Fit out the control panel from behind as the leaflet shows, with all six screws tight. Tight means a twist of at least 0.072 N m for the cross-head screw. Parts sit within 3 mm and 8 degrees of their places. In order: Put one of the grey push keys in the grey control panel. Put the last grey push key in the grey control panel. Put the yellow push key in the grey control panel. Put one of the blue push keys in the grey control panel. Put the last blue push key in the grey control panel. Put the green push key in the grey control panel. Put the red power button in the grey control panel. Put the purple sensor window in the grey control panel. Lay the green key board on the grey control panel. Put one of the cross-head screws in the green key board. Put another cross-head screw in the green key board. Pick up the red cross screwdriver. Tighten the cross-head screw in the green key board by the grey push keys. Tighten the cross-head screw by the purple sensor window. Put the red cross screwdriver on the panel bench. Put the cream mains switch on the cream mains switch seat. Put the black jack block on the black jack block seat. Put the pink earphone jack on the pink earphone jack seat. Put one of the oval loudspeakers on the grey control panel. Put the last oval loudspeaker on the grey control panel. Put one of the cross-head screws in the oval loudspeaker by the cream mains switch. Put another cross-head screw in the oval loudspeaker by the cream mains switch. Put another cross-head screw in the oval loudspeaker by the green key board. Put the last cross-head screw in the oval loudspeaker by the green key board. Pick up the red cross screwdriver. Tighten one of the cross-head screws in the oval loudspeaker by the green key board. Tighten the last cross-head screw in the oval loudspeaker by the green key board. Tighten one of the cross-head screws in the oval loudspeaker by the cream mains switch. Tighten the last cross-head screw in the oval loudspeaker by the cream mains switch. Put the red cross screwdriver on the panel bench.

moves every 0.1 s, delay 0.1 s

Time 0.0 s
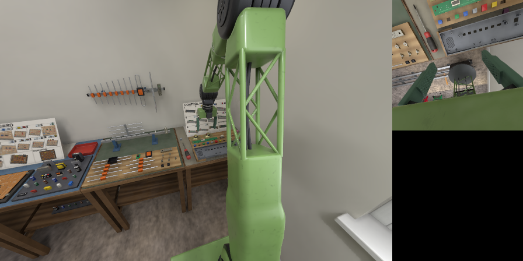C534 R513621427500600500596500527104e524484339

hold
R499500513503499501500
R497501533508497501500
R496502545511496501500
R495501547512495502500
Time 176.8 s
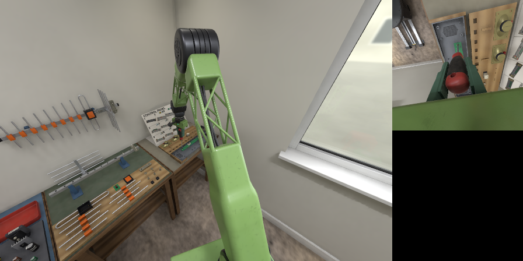C534 R468651448501600500420501561032e495507370

R500501500500508500500
R500501500500508500500
R500502500500508500500
R500501500500508500500
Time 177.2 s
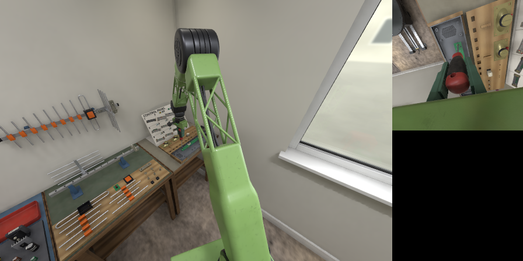C534 R468652447501600499429501570032e495507370

R500501500500508500500
R500500500500498500500
hold
hold
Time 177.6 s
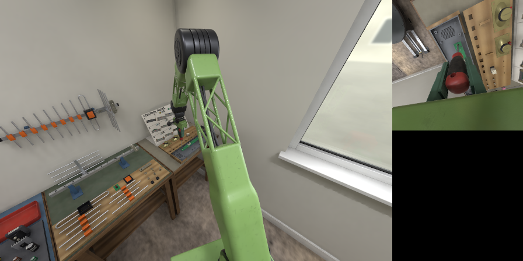C534 R468652447501600499431501572032e495507370

hold
hold
hold
R500501500
hold
R500502500
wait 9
R500503500
hold
hold
R500504500500502500500
R500504500500509500500
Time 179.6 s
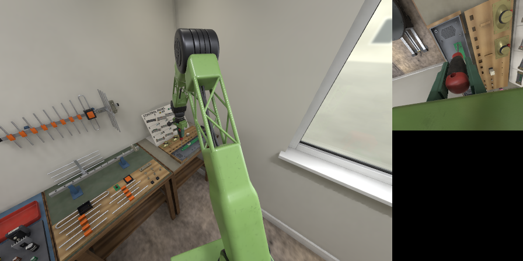C534 R468652448501600499431501572032e495507370

R500504500500515500500
R500504500500518500500
R500503500500518500500
R500503500500518500500
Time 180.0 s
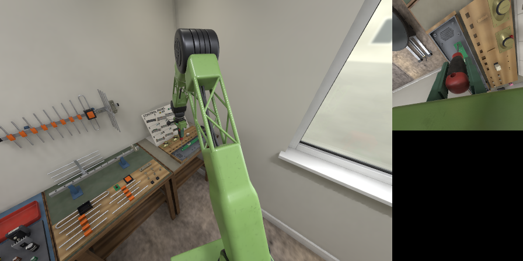C534 R468652448501600499446501584032e495508370

R500504500500518500500
R500504500500518500500
R500504500500518500500
R500503500500518500500
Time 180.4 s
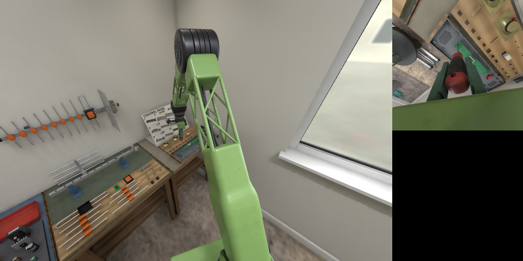C534 R468652448501600499474501597032e495508370

R500504500500518500500
R500504500500518500500
R500504500500518500500
R500503500500518500500
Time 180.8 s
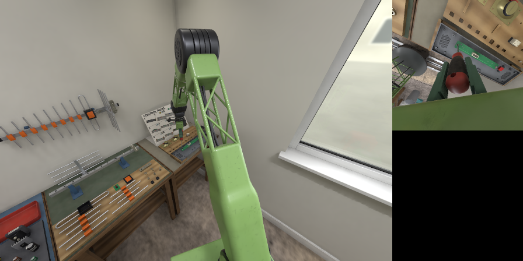C534 R468652448501600499501501600032e495508371

R500503500500518500500
R500504500500518500500
R500504500500519500500
R500504500500519500500
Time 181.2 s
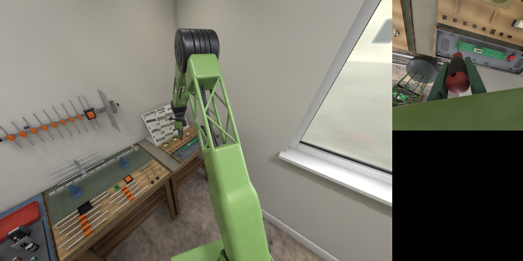C534 R468652448500600499528501596032e495508371

R500504500500518500500
R500503500500518500500
R500504500500518500500
R499504500500518499500
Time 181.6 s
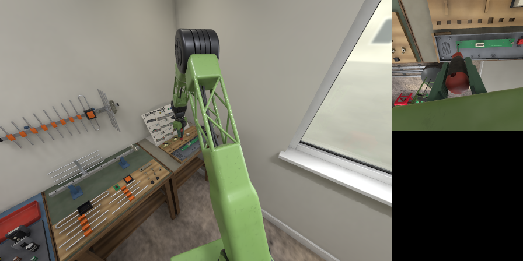C534 R468652447500600499554501584032e496507371

R499504500500518499500
R500504500500518500500
R501503500500518501500
R500504500500518500500
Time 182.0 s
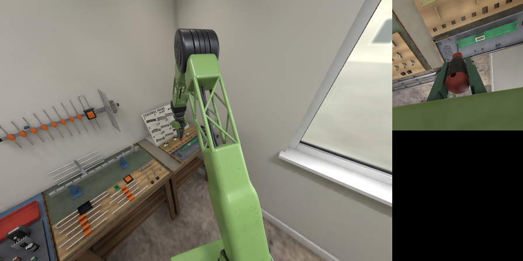C534 R468652448500600499574501567032e496508371

R499504500500518499500
R500504500500518500500
R500504500500518500500
R500504500500518500500
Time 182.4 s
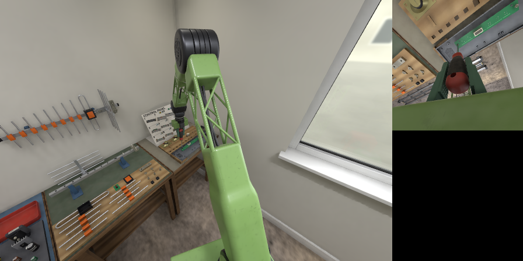C534 R468652448500600499590501544032e496508371

R500503500500518500500
R500504500500518500500
R500504500500518500500
R500504500500518500500
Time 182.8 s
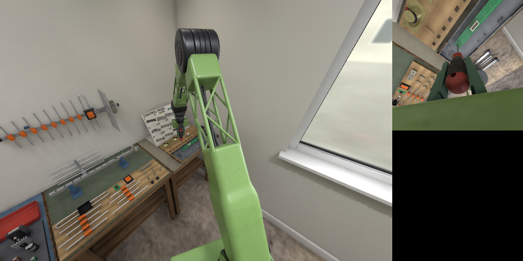C534 R468652448500600499598501522032e496508371

R500504500500519500500
R500503500500519500500
R500504500500518500500
R500504500500518500500
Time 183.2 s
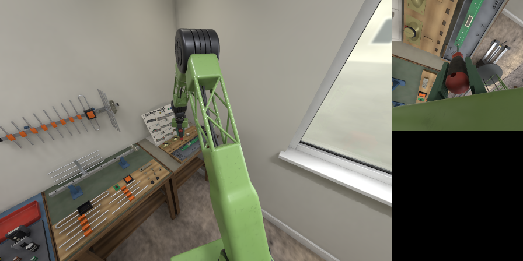C534 R468652448499600499600501490032e496507371

R499504500500518499500
R500504500500518500500
R500504500500518500500
R500504500500518500500
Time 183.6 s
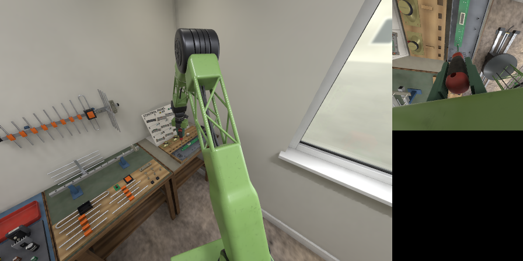C534 R468652448499600499593501464032e496507370

R501503500500518500500
R500504500500518500500
R500504500500518500500
R499504500500518499500
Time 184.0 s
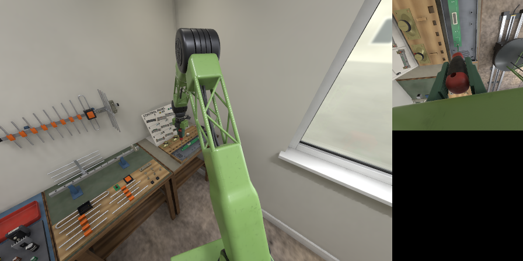C534 R468652448499600500580500440032e496507370

R500504500500518500500
R500503500500518500500
R500504500500518500500
R501504500500518500500
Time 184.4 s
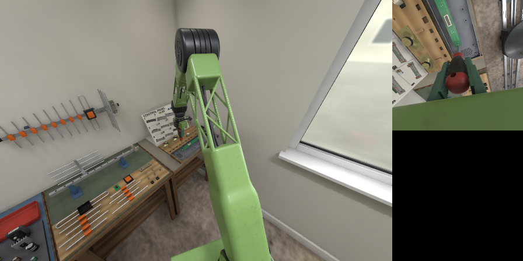C534 R468652448499600500561500420032e496507370

R501504500500518500500
R499504500500518499500
R499504500500518499500
R500504500500518500500
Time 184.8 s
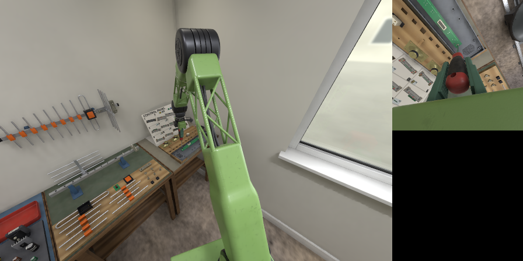C534 R468652448500600500537500407032e496507370

R501504500500518501500
R500503500500518500500
R499504500500518499500
R501504500500518500500
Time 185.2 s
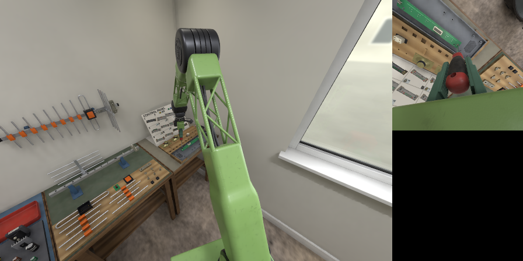C534 R468652448500600500510500401032e496507370

R500504500500518500500
R500504500500518500500
R499504500500518499500
R501504500500518500500
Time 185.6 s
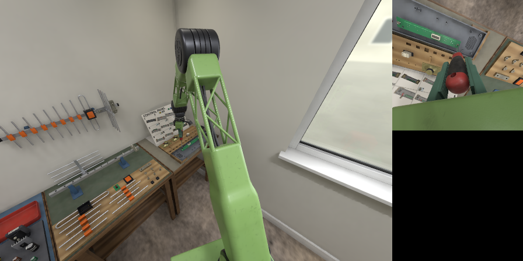C534 R468652448500600500483500401032e496507370

R500503500500518500500
R501504500500519500500
R499502500500516499500
R499499500500507499500
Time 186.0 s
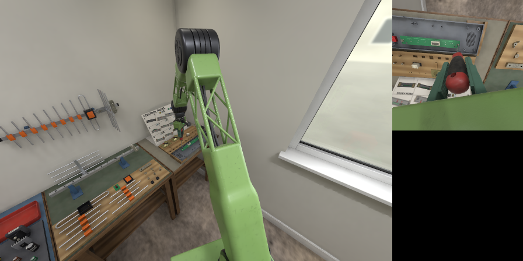C534 R468652448500600500457500410032e496507370

R500499500500499500500
R501499500500496501500
R500499499500496500500
R499498499
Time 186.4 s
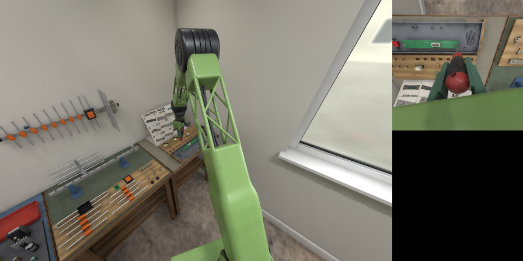C534 R468652448500600500458500409032e496507370

hold
R500498500
R500498500
hold
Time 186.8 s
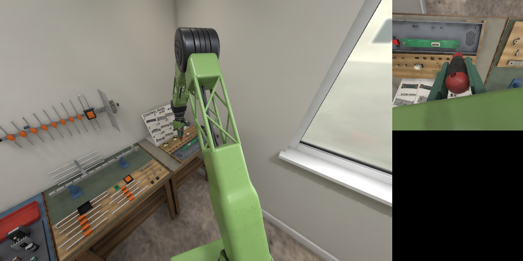C534 R468651447500600500459500409032e496507369

hold
hold
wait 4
R500499500500488500500
R499499500500471500500
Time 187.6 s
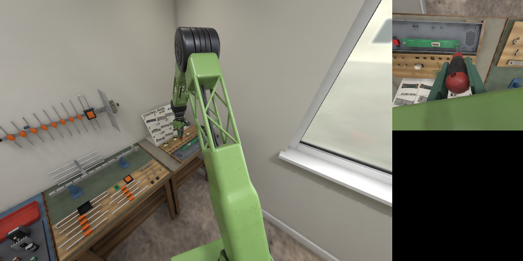C534 R468651447500600500459500409032e496507369

R501500500500463501500
R501500500500461501500
R500500499500461500500
R499500499500461500500
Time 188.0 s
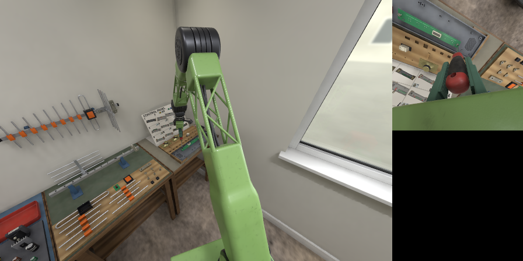C534 R468650447499600500509500400032e496507369

R500500500500460500500
R500500500500460500500
R499500499500461500500
R500500500500461500500
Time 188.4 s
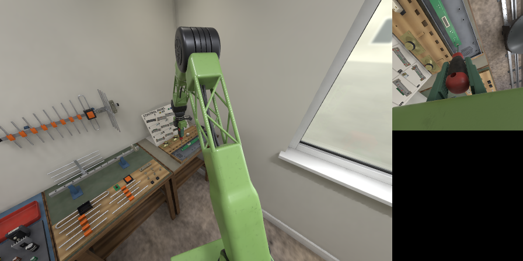C534 R467651447499600500570500429032e496507369

R501499500500461500500
R500500501499461500500
R500500501499461500500
R500500500500460500500
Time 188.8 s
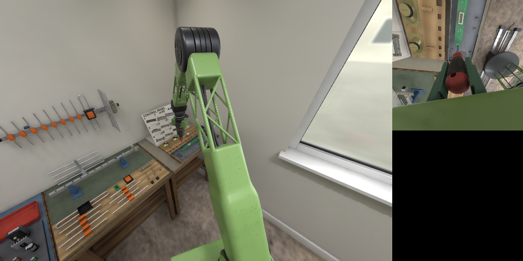C534 R467651448500600499598500482032e496507370

R500499499500460500500
R500499499500461500500
R501500500500461501500
R501500500500460501500
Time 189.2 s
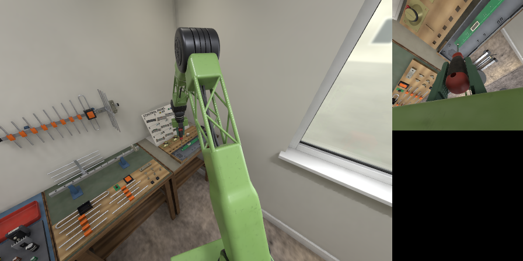C534 R468651447500600499591500542032e496507370

R500500500500460500500
R500500500500460500500
R500499500500461500500
R500500500500474500500
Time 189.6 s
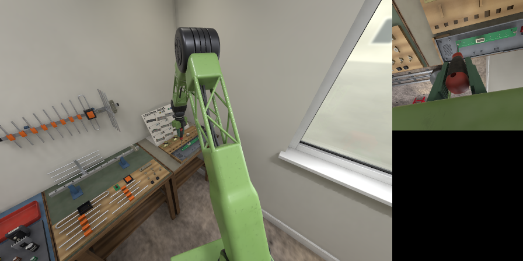C534 R468650447500600499550501587032e496507370

R500500500500490500500
hold
hold
hold
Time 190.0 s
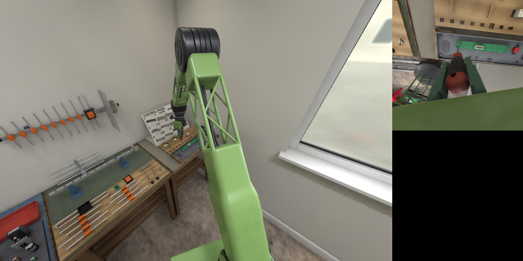C534 R468650447500600499535501594032e496507370

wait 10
R500500501
R500501501
R500502500
R500502500
R500502500
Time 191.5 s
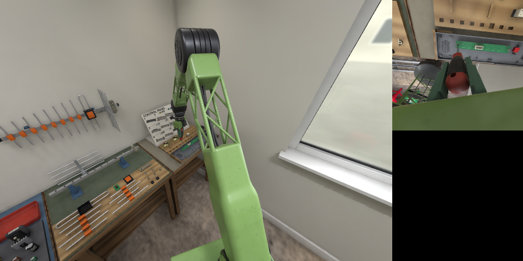C534 R468651447500600499535501594032e496507370

R500502500
R500502500
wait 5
R500502500
R500503500
hold
hold
R500504500500504500500
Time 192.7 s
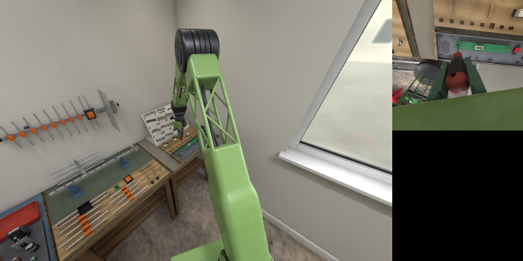C534 R468652448500600499535501594032e496507371

R500504500500514500500
R500503500500522500500
R500503500500526500500
R500503500500526500500
